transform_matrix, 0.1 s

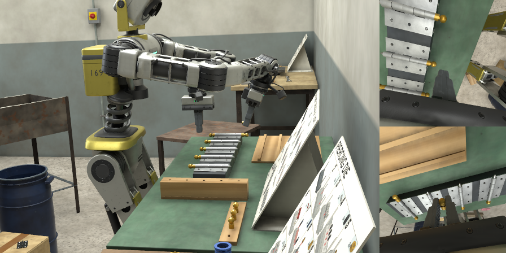R 425 -4 122, -34 2 -94, -6 -100 0, 13. L 250 52 87, 0 0 -100, -100 2 0, 0. Base. Camera 541 -1776 511, -17 96 -22, 99 16 -5
right matrix: 0.938 -0.061 -0.341 0.425 -0.059 -0.998 0.016 -0.004 -0.341 0.005 -0.940 0.122; gripper: 0.013
left matrix: -0.024 -1.000 0.005 0.250 -1.000 0.024 -0.001 0.052 0.001 -0.005 -1.000 0.087; gripper: 0.000
base: 0.000 0.000 0.000

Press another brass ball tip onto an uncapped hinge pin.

right matrix: 0.930 -0.043 -0.366 0.424 -0.039 -0.999 0.018 0.029 -0.366 -0.002 -0.930 0.096; gripper: 0.000
left matrix: -0.024 -1.000 0.005 0.249 -1.000 0.024 -0.002 0.050 0.002 -0.005 -1.000 0.075
